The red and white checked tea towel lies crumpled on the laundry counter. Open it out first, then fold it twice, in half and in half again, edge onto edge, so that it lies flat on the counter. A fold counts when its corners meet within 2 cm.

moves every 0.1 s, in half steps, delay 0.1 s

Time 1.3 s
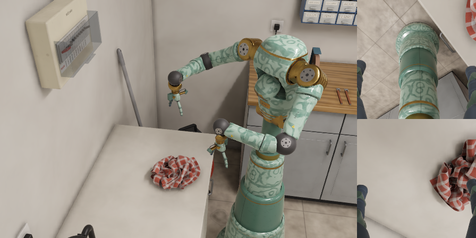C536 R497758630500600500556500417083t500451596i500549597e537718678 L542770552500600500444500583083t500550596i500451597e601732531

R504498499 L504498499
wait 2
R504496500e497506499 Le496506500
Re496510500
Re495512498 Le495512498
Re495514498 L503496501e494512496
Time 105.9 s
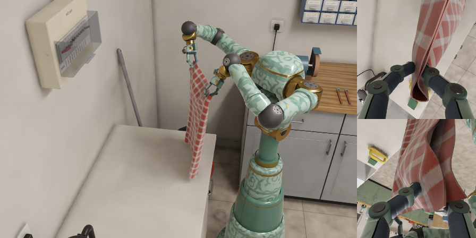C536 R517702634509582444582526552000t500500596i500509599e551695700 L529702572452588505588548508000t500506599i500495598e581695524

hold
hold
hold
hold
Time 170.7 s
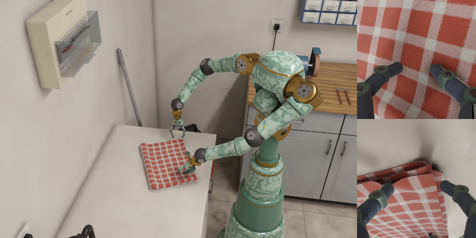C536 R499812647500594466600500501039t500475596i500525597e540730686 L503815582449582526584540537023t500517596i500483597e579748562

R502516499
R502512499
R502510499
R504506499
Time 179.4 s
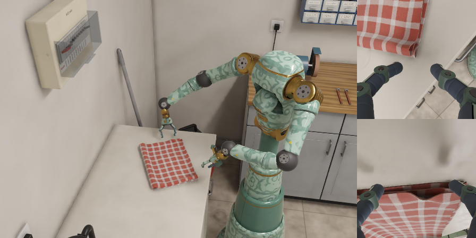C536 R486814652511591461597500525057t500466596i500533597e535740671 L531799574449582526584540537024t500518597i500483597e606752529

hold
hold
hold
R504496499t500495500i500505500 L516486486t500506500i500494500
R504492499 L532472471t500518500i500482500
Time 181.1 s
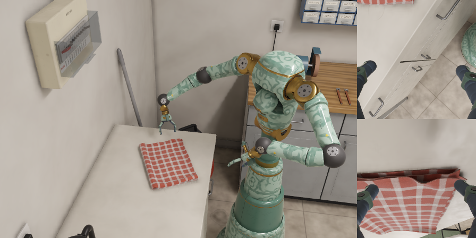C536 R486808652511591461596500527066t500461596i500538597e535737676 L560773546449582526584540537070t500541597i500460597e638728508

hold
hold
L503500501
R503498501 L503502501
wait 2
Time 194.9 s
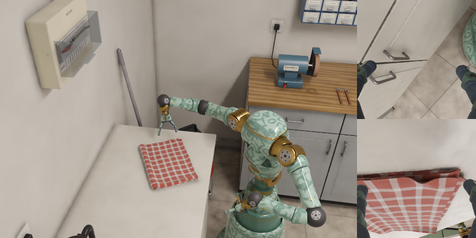C536 R486809652511591460596500527083t500451597i500546597e536794689 L560848546449582526584540537070t500541597i500460597e639811510

R510512481500482506500t500504500
R511512483500480506500t500506502i500488502
R511514483500482506500t500501500i500500501
R509514484501486504500i500502500
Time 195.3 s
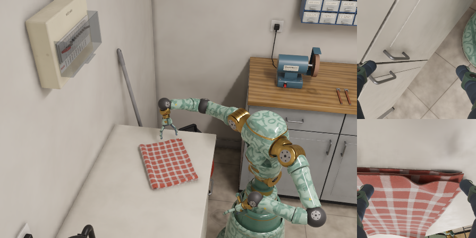C536 R488812648513592463591504541073t500457597i500541597e537793689 L560848546449582526584540537070t500541597i500460597e639812509

R508514486501492502500
R505512492t500499499
R503514497i500501499
hold
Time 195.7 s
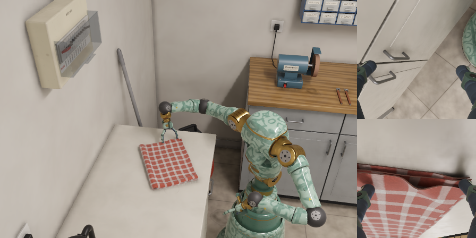C536 R489816645513592464588506548075t500457597i500542597e537793689 L560848546449582526584540537070t500541597i500460597e639812509

R504502500
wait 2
Ri500507500
Ri500508500
hold
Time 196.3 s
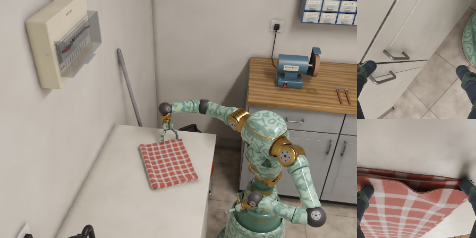C536 R489817645514592464588505548076t500457596i500544596e537793689 L560848546449582526584540537070t500541597i500460597e639812509

R503502501
hold
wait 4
R503504501501498497500
R503506501504498494500
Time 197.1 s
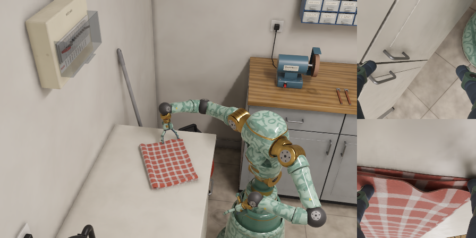C536 R489817645514592464588505547082t500457596i500550597e537793689 L560848546449582526584540537070t500541597i500460597e639812509

R503506501502500495500
hold
hold
Rt500497501i500502499
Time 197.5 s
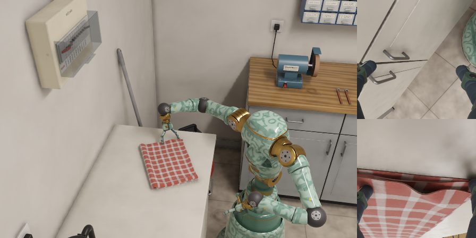C536 R489817645517592466588502548083t500456596i500551596e536791689 L560848546449582526584540537070t500541597i500460597e639812509

Rt500494501
hold
hold
hold
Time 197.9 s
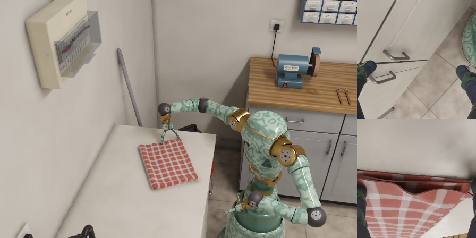C536 R489817645516592465588503548083t500449596i500552596e536791689 L560848546449582526584540537070t500541597i500460597e639812509

hold
Rt500502500
hold
hold
R505490502
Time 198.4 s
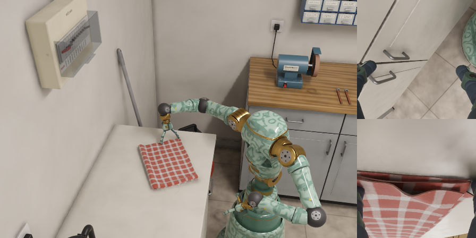C536 R489817645516592465588503548083t500448595i500552596e536791689 L560848546449582526584540537070t500541597i500460597e639812509

R508478504502502499500
R512476504501512502500
R519480506500522504500
R527482509497532510500e529540509
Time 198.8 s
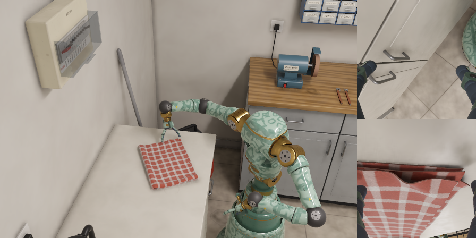C536 R490814646513593465590503543083t500450596i500552596e537793689 L560848546449582526584540537070t500541597i500460597e639812509

R530484512496538512500e539538513
R528484513498538511500e537526514
R523486511497534510500e532518512
R517490506498524507500e523508511
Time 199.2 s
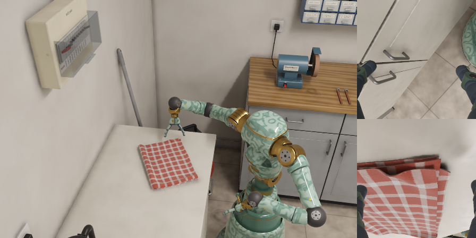C536 R495811648498592462597511520083t500450596i500552596e544801692 L560848546449582526584540537070t500541597i500460597e639811509

R514492503500516504500e515502507
R509494501499508503500
hold
R503498501500500500500
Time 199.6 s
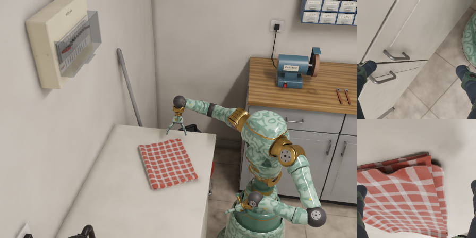C536 R497809649489592462599515507083t500450596i500552596e548802693 L560848546449582526584540537070t500541597i500460597e639811510

hold
Rt500504500i500496501
Rt500511502i500483501
Rt500519503i500473502
Rt500519502i500473500
Rt500516500
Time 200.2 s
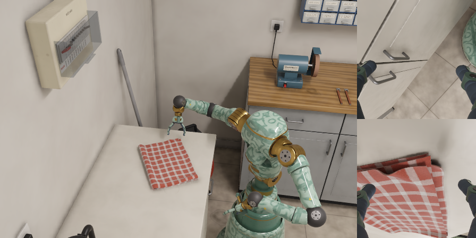C536 R497809649489592462599514507065t500461598i500537598e548802693 L560848546449582526584540537070t500541597i500460597e639811510

Rt500511498
Rt500507498
hold
hold
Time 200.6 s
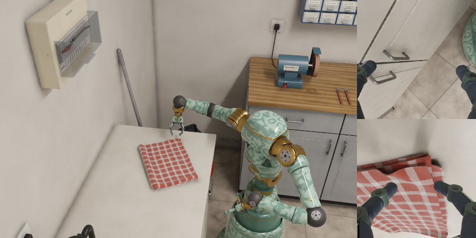C536 R497809649489592462599514507032t500478598i500520597e548802693 L560848546449582526584540537070t500541597i500460597e639811510

hold
R502506495
R505514490
R506516487499502503500
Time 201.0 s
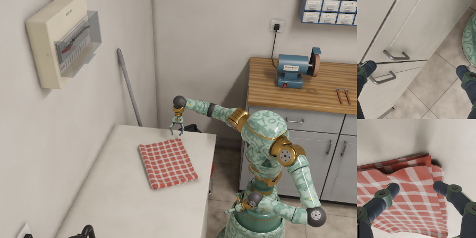C536 R497810649489592462599515507029t500480597i500520597e548803693 L560848546449582526584540537070t500541597i500460597e639811510

R504516488
R505518490501502502500
R505518492
R504516494
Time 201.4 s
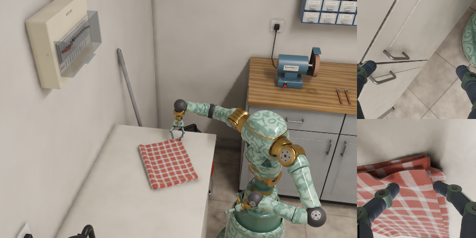C536 R498814646488591462599516506029t500480597i500520597e549804693 L560848546449582526584540537070t500541597i500460597e639811510

R502514499
hold
hold
hold
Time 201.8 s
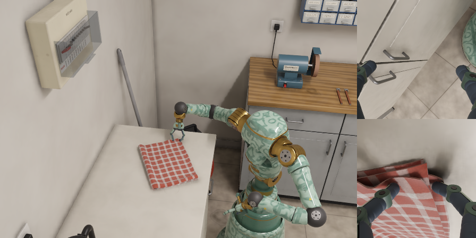C536 R498816645487592462599516505028t500480597i500518596e550805693 L560848546449582526584540537070t500541597i500460597e639811510

R498502501
R496502501
R494502502
R494502502
R494502502
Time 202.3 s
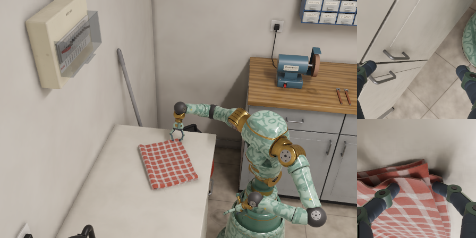C536 R497816645488592462599516506028t500480597i500519596e550805693 L560848546449582526584540537070t500541597i500460597e639812510

R494502502
R494502500
R494502500
hold
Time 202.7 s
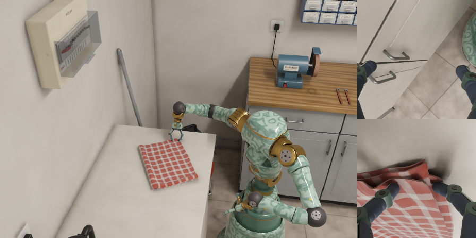C536 R496816645488592462599516505028t500480597i500519596e549804693 L560848546449582526584540537070t500541597i500460597e639812510

hold
R501502502
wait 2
R501494504
R500484506
R501474508
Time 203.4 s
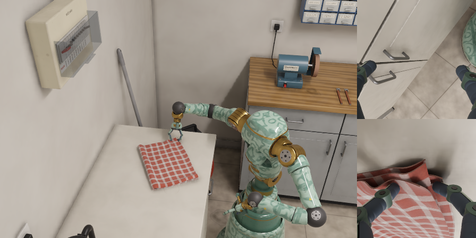C536 R495816646488592462599516505028t500480597i500519597e549804693 L560848546449582526584540537070t500541597i500460597e639812510

R501468508
R500472506
R501480504
R501488504
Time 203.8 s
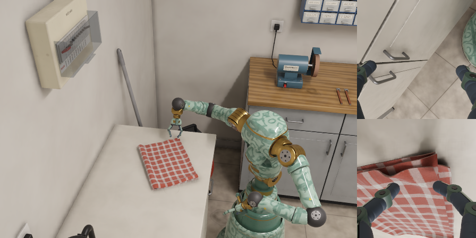C536 R495811647487592462599516505029t500480597i500519597e547802693 L560848546449582526584540537070t500541597i500460597e639811510

hold
hold
hold
Rt500497500i500503500
Rt500483501i500517501
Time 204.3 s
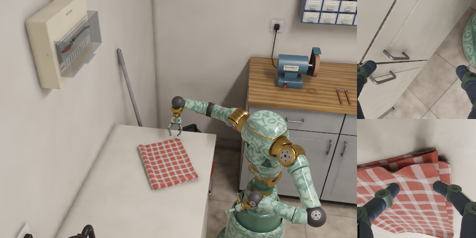C536 R494809648487592462599516505029t500480597i500519597e547801693 L560848546449582526584540537070t500541597i500460597e639811510

Rt500464495i500537495
Rt500457486i500546485
Rt500466482i500538481
Rt500480486
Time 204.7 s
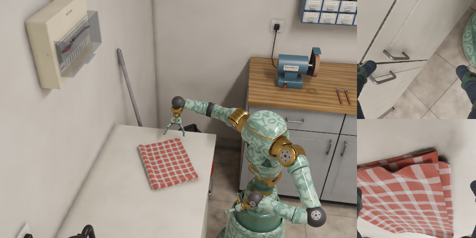C536 R494809648487592462599516505083t500440590i500558591e547801693 L560848546449582526584540537070t500541597i500460597e639811510

hold
hold
hold
R487502500499496498500t500511509i500488509
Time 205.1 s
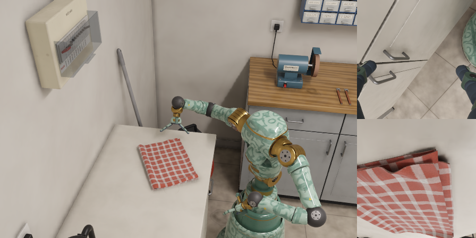C536 R494809648487592462599516505083t500427579i500573580e547801693 L560848546449582526584540537070t500541597i500460597e639811510

R470504500498490494500i500488510
R449508502498482488500t500510508i500489508
R432512501496476484500i500496503
R427512504496476484500t500497498i500494504
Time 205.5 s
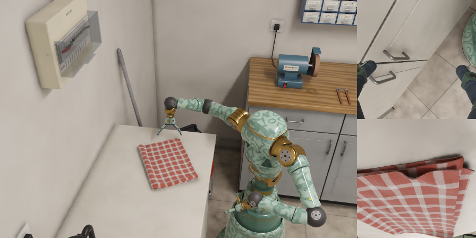C536 R488811648495592460599511513083t500437588i500562589e542795692 L560848546449582526584540537070t500541597i500460597e639811510

R432510506497478486500t500501501i500499501
R447506507497484491500
R465502504498490494500
R483500500
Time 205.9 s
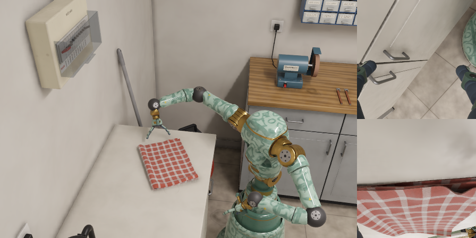C536 R473813649512590458596501529083t500439589i500560591e530771684 L560848546449582526584540537070t500541597i500460597e639811510

hold
hold
hold
R500500496500498500500
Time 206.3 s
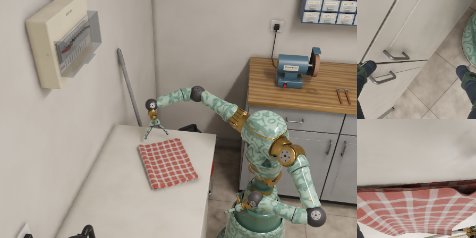C536 R471814649513590458595500530083t500439590i500560591e527767681 L560848546449582526584540537070t500541597i500460597e640811510

R497504491
R495504487498498501500
R495504487498496501500
R496506489
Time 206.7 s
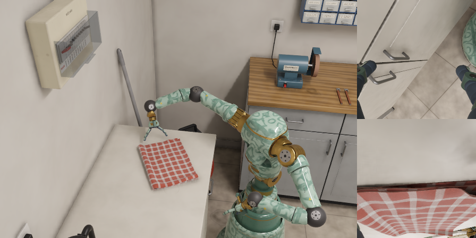C536 R470815647514589458595500532083t500439590i500560591e525767679 L560848546449582526584540537070t500541597i500460597e639811510

R495506487500496500500
R495504487
R495504487498498501500
R497504486498498501500
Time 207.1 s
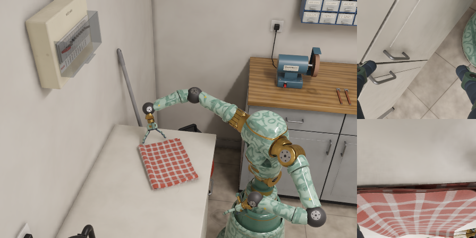C536 R468816644515589458594500534083t500439590i500560591e523766675 L560848546449582526584540537070t500541597i500460597e639811510

R501502485
R503500486
R506502487
R505506492
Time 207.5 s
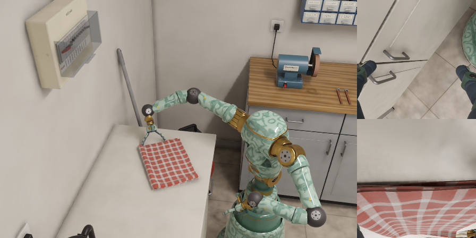C536 R467817641516589457594501535083t500439590i500560591e521766673 L560848546449582526584540537070t500541597i500460597e640811510

R505510496
R504506499
Rt500501500
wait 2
R499504498t500498498i500504497
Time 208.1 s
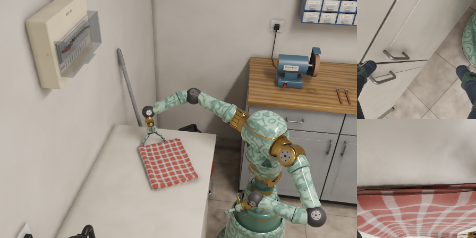C536 R468819640515589457594501535083t500438589i500561590e521766673 L560848546449582526584540537070t500541597i500460597e639811510

R498506494t500497498i500504496
R499506496i500504496
Rt500499499
hold
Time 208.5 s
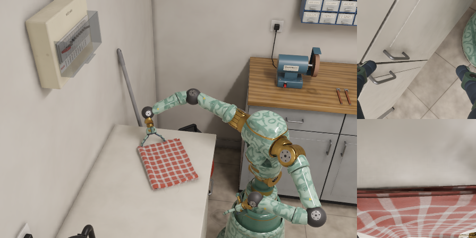C536 R467819639515589457594501535083t500435586i500564587e520766672 L560848546449582526584540537070t500541597i500460597e639811510

hold
R499506498t500496497i500508494
R496508495t500495496i500508493
Ri500507494
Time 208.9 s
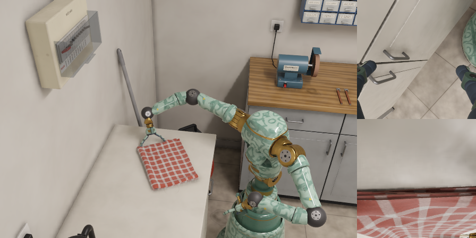C536 R466820639515589457594501535083t500432584i500568585e520766671 L560848546449582526584540537070t500541597i500460597e639811510

Ri500504496
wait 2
Rt500503503i500497503
Rt500508507i500488509
R502494506t500514510i500480514
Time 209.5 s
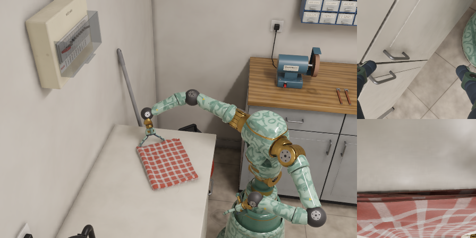C536 R466820638515589457594501535083t500430582i500570583e519766670 L560848546449582526584540537070t500541597i500460597e639811510

R502488512t500517511i500474515
R501490519
R497492527t500511506
R498488529t500513506i500483505
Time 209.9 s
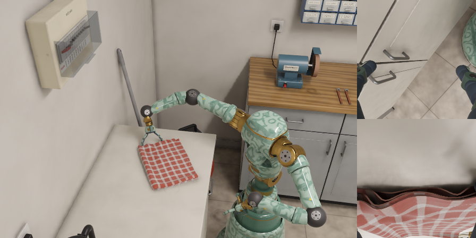C536 R466818641516589457594501535083t500445592i500553595e520766671 L560848546449582526584540537070t500541597i500460597e639811510

R498484524t500495497i500508495
R500480517t500482488i500524485
R503484508i500524487
Rt500489492
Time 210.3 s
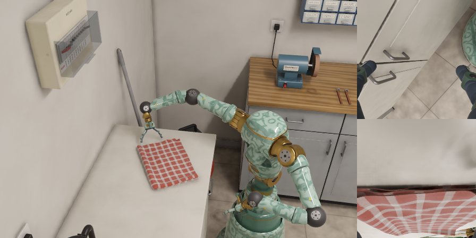C536 R465815646516589457594501535083t500438588i500560590e520766671 L560848546449582526584540537070t500541597i500460597e639811510

hold
Rt500503503i500499500
R507496502t500505505i500492506
R510492505500502500500t500505504i500497502
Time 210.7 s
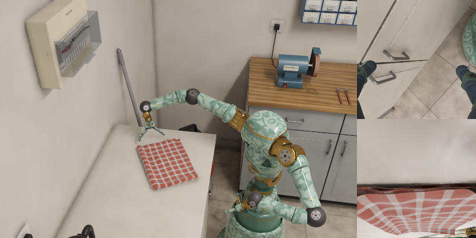C536 R465815646516589457594500535083t500434585i500567585e520765671 L560848546449582526584540537070t500541597i500460597e640811510

R510490505503504501500t500504503i500496503
R510492505503504501500t500503502i500497502
R513492506502504499500
R513492506
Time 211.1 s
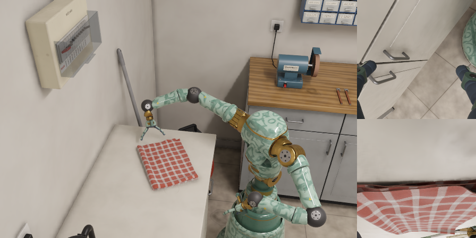C536 R466814647514589458594500533083t500438589i500563589e522765674 L560848546449582526584540537070t500541597i500460597e640811510

R510492503501502502500i500498501
hold
hold
R489500498
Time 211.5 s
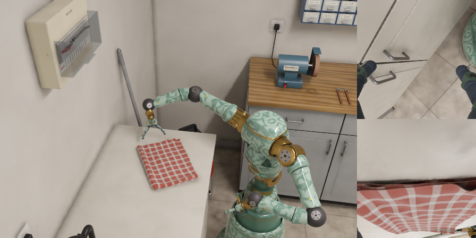C536 R467813648513590458595501531083t500439589i500560590e524765676 L560848546449582526584540537070t500541597i500460597e639811510

R475502494502498499500
R467504491
R465506487500498500500
R468504488498498501500
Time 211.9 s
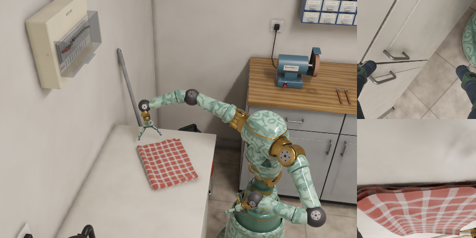C536 R461814646514590459595500532083t500439589i500560590e519765669 L560848546449582526584540537070t500541597i500460597e639811510

R475504490
R489502493500498500500
hold
R504496500
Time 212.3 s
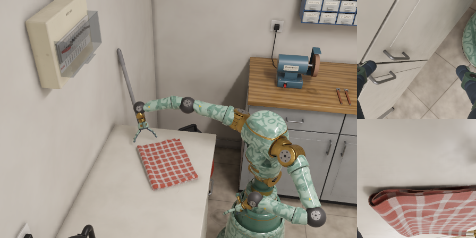C536 R456815644515590459594500534083t500439589i500560590e513770658 L560848546449582526584540537070t500541597i500460597e640811510

hold
hold
R522502501499502503500
R542506497497504503500
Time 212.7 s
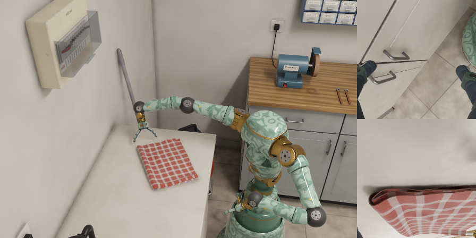C536 R457815644515590459594500534083t500439589i500560590e513770658 L560848546449582526584540537070t500541597i500460597e640811510

R550508497497506503500
R544508497496506501500
R526504497
hold
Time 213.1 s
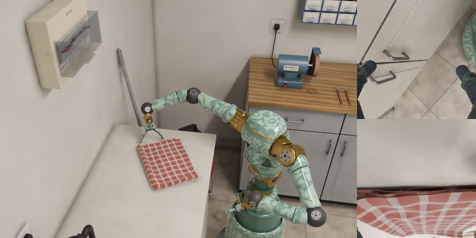C536 R465817644512589456595502530083t500439589i500560590e521765673 L560848546449582526584540537070t500541597i500460597e640811510

R504498499
hold
hold
R506500498
R509502495501500502500
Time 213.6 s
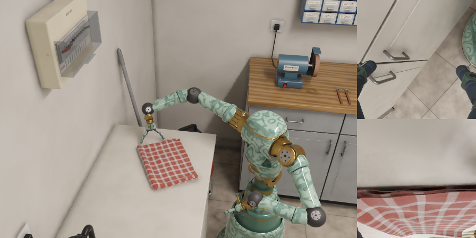C536 R466817644512589456595502530083t500439589i500560590e522765674 L560848546449582526584540537070t500541597i500460597e639811510

R511502494
R511500494
R508500493
R506500493
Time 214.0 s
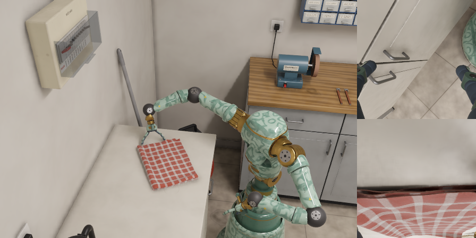C536 R467817642511589456595503530083t500439589i500560590e523765675 L560848546449582526584540537070t500541597i500460597e639811510

R505500492
R505500492499500498500
R504502494500500496500
R503506497
